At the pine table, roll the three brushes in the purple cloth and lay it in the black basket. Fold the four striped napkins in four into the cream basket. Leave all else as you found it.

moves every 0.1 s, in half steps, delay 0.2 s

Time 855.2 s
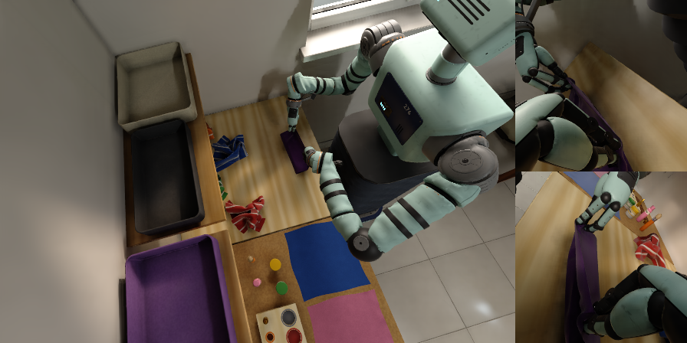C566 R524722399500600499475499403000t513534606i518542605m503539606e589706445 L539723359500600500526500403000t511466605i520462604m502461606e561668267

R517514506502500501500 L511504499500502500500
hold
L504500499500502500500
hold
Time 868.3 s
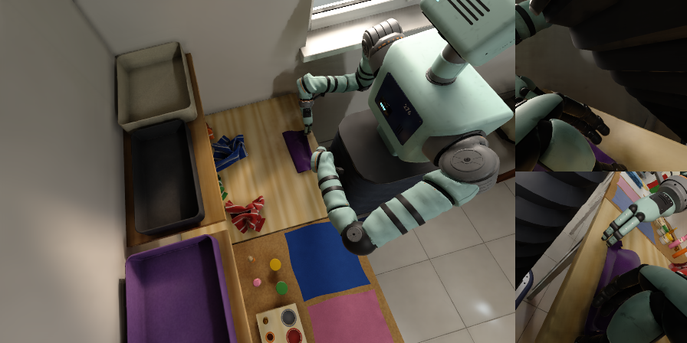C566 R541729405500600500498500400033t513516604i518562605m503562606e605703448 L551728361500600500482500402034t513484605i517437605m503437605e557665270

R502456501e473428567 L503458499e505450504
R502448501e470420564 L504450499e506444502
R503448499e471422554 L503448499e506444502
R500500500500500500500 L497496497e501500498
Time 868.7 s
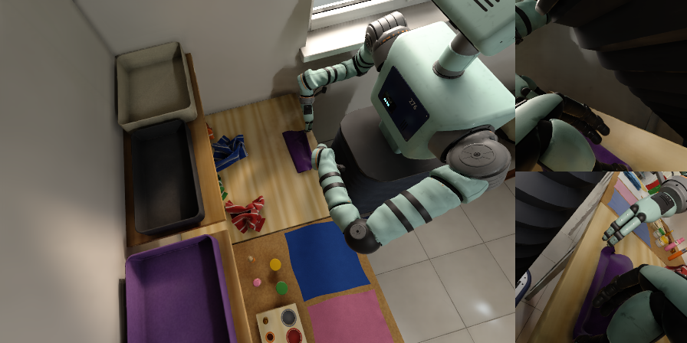C566 R541722405500600500498500400033t513516604i518562605m503562606e600691463 L550721361500600500482500402034t513484605i517437605m503437605e557657271

hold
hold
hold
hold
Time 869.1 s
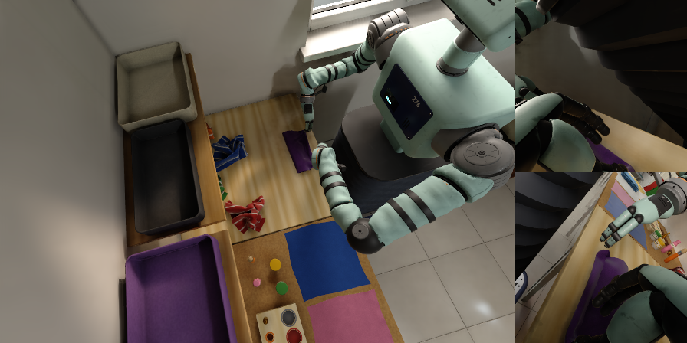C566 R540721404499600498498498400033t513516604i518562605m503562606e600691462 L550721361500600500482500402034t513484605i517437605m503437605e557656271

B499503500
B493512500
B485525500
R510492491 B479536500
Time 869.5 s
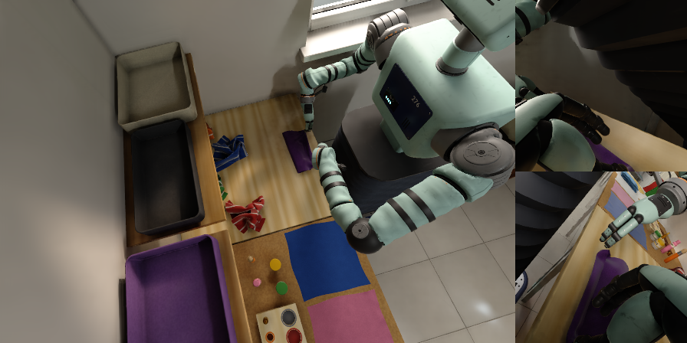C566 R541722403499600498498498400033t513516604i518562605m503562606e600691462 L551721361500600500482500402034t513484605i517437605m503437605e558656271

B477540500
B478537500
B484527500
B493513500
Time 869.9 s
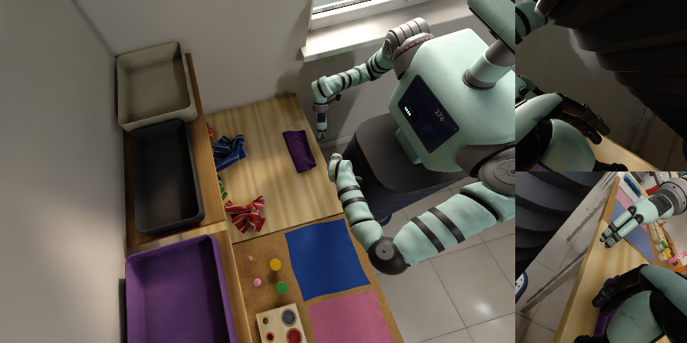C566 R555721389499600499498499400033t513516604i518562605m503562606e612691450 L565720346500600501482501402034t513484605i517437605m503437605e569656258

hold
hold
hold
hold
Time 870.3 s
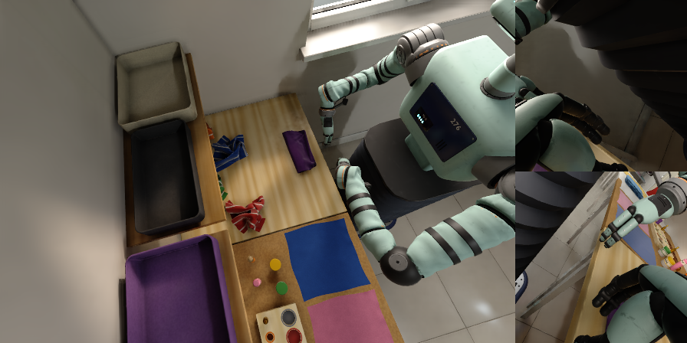C566 R558721386499600498498498400033t513516604i518562605m503562606e617691445 L568721344500600500482500402034t513484605i517437605m503437605e575656254

hold
hold
hold
hold
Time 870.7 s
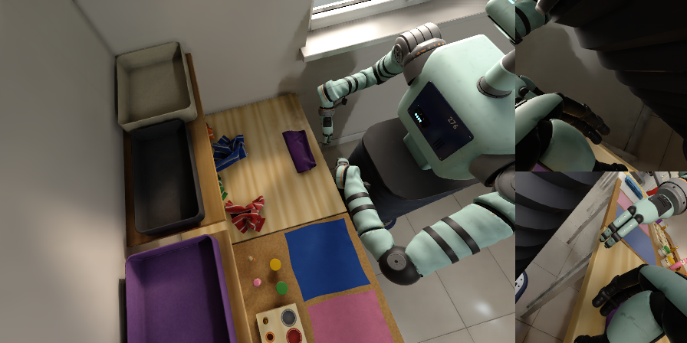C566 R558721385499600499498499400033t513516604i518562605m503562606e617691445 L568721343500600500482500402034t513484605i517437605m503437605e575656253

L499498502
R501496498500502500500t500498500i500503500m500503499 L501496496
R491494497500512500500t500492500i500508500m500508499 L496488482500492500500
R479492495500526500500t500487500i500513500m500514500 L489482465500482500500
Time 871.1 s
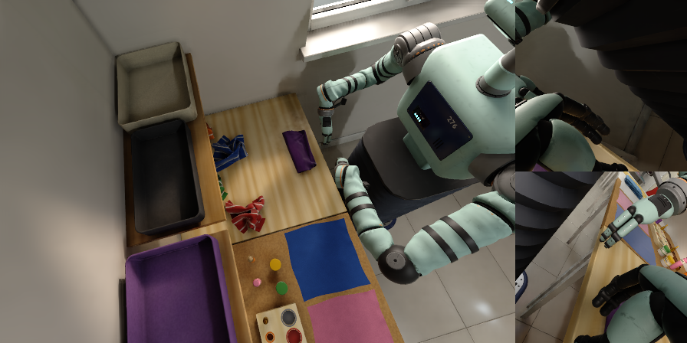C566 R558721386499600498497498400034t513516604i518562605m503562606e617691445 L568721343500600500482500402034t513484605i517437605m503437605e575656253

R471492492500532500500t500484500i500516500m500516500 L485480457500480500500
R470490490502534501500i500511500e497516472 L483478456500478500500
R469490492502534501500e498516470 L483478456500478500500
R471490492500534500500e495514471 L485480457500478500500
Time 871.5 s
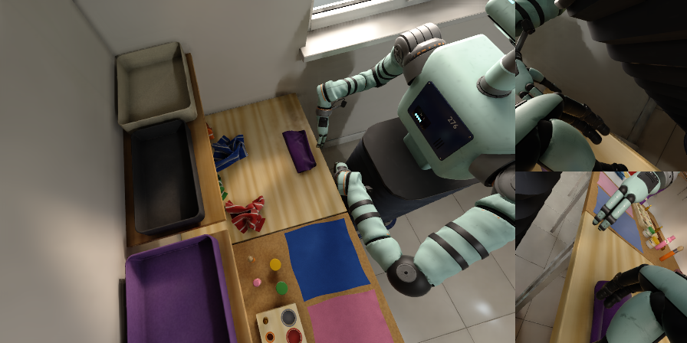C566 R552720385499600499478499402062t513503605i518577605m503577605e617692442 L565717336500600500495500400034t513484605i517437605m503437605e577653247

R470490494500534500500e495514471 L485480457500478500500
R470492494500532500500e493514470 L484478459500480500500
R469492492500532500500e492514468 L484478459500480500500
R469490492502534501500e491514465 L483480456500478500500
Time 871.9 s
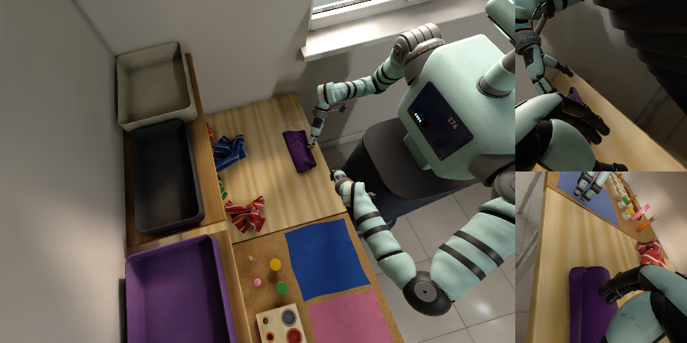C566 R546719383500600499457499410069t513498604i518580605m503581605e616696436 L561714328500600500510500400034t513484605i517437605m503437605e583649238

R475496494502532501500e496514467 L485478451500474500500
R480502495500528500500e503512467 L488478443500472500500
R483504494499528502500 L491480440499472502500
R483504494501528503500 L491480440497470501500
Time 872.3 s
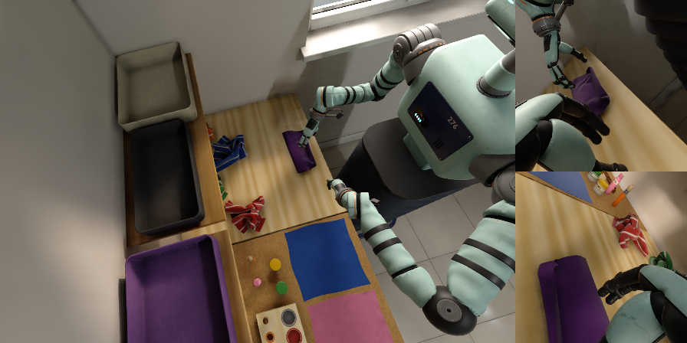C566 R539719381501600499434500425069t513498604i518580605m503581605e614698429 L557709316500600501530500405034t513484605i517437605m503437605e589645231

R483506494502526501500e496506480 L489480439498470499500
R480506495500526500500e489502496 L489480439500470500500
R480506495500528500500e489500502 L488480441500470500500
R482506496500528500500e487500500 L488478441500470500500
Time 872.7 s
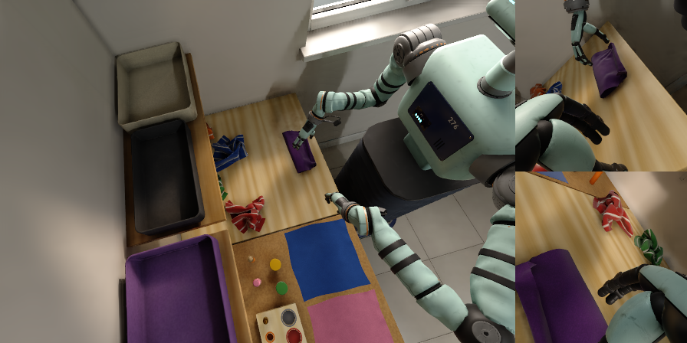C566 R535720380500600500419500441069t513498604i518580605m503581605e614700422 L555705302500600500551500414034t513484605i517437605m503437605e599640223

R482504498499528502500e491504489 L490478442500470500500
R482504496501528503500e490504486 L492478442500470500500
R482504496502528501500e486502491 L491478440500470500500
R484504497500526500500e484500497 L490480444498472499500
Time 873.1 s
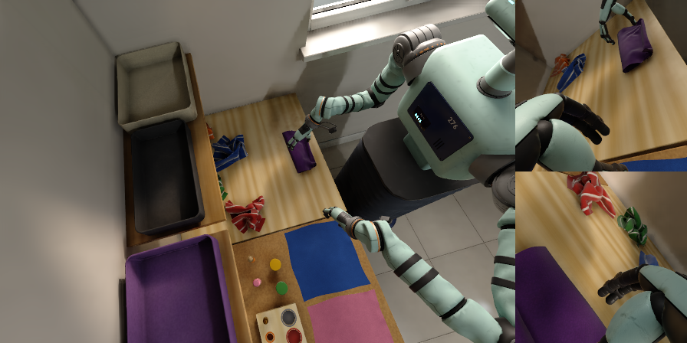C566 R530722379500600499408500460069t513498604i518580605m503581605e612701421 L552701289500600501569500428034t513484605i517437605m503437605e608635217

R490504499500516500500e490500499 L493488464498482499500
Re496500501
hold
hold
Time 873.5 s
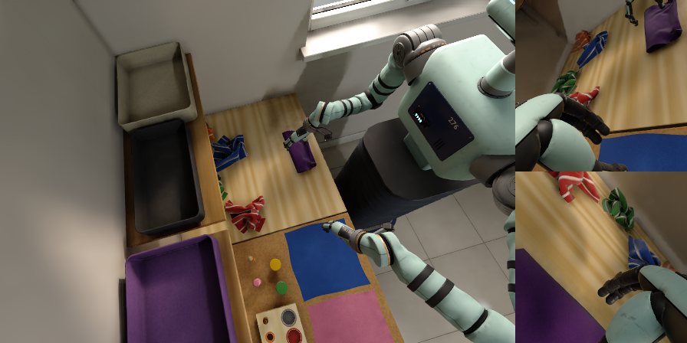C566 R527723378500600500403500474069t513498604i518580605m503581605e609701420 L550698279500600500580500441034t513484605i517437605m503437605e615630215

hold
R501512503
R501526503
R502530501 L501496503
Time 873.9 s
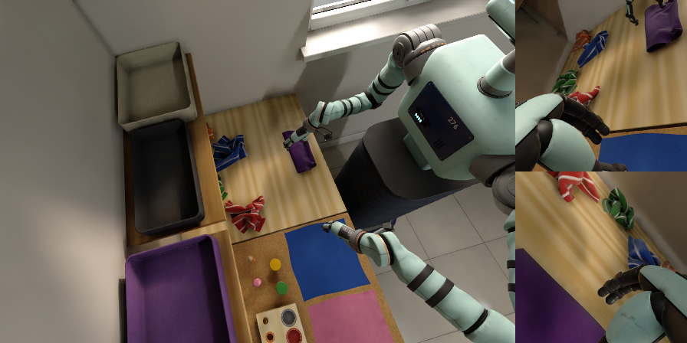C566 R527724378500600500403500474069t513498604i518580605m503581605e609701420 L550698279500600500580500441034t513484605i517437605m503437605e615630215

R502530501
R502522501
R501512503
R502508501
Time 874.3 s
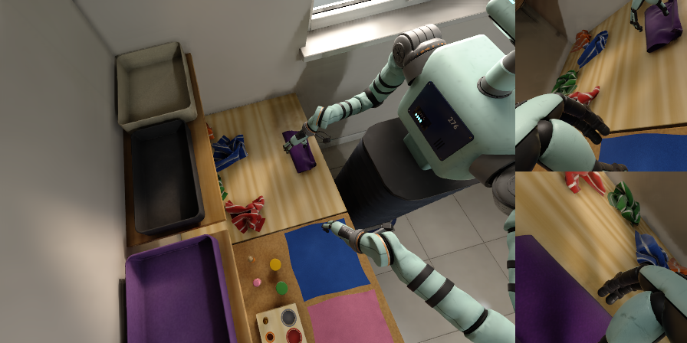C566 R527731378500600500403500474069t513498604i518580605m503581605e610701422 L550697279500600500580500441034t513484605i517437605m503437605e615630215

R502508501
hold
hold
hold
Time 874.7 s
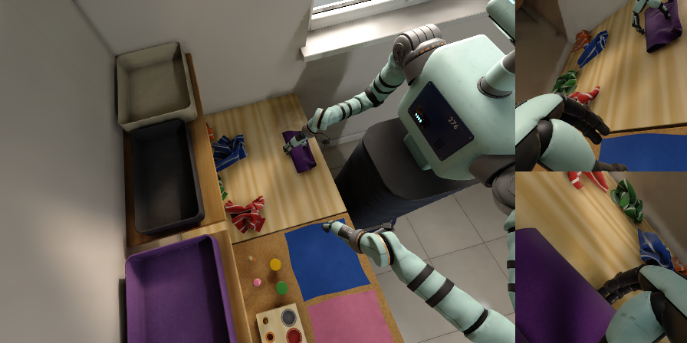C566 R527733378500600500403500474069t513498604i518580605m503581605e611700422 L550697279500600500580500440034t513484605i517437605m503437605e615630215

Rt500506500i500495500m500495500
hold
Rt500506500i500495500m500495500
Rt500506500i500495500m500495500
Rt500506500i500495500m500495500
Rt500506500i500495500m500495500
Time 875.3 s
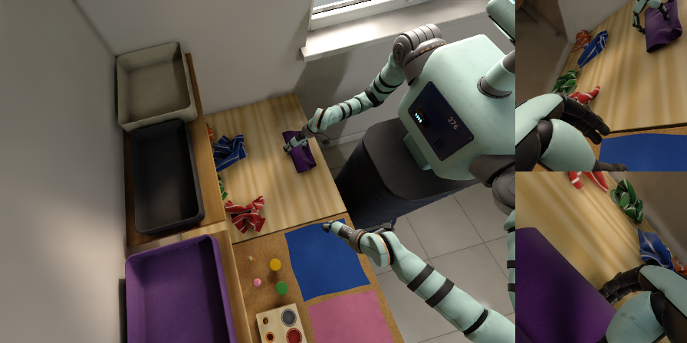C566 R527733378500600500403500474060t513503604i518575605m503576605e611700422 L550697279500600500580500440034t513484605i517437605m503437605e615630215

Rt500505500i500495500m500495500
Rt500505500i500495500m500495500
Rt500505500i500495500m500495500
Ri500495500m500495500
